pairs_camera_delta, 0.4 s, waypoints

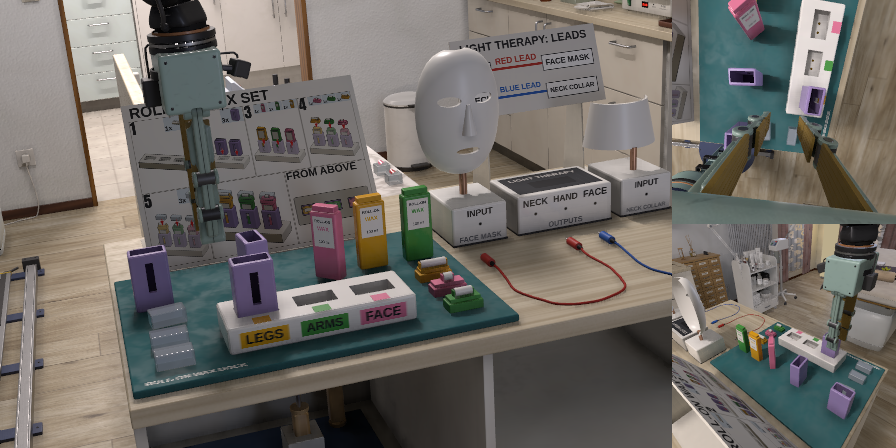R -179 -7 1365, 9 94 32, 27 29 -92, 52. Camera 609, -8 -94 -33

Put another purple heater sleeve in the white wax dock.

position x=-111 y=+14 z=+96 rotation rx=+0.4 ry=-0.3 rz=+0.6
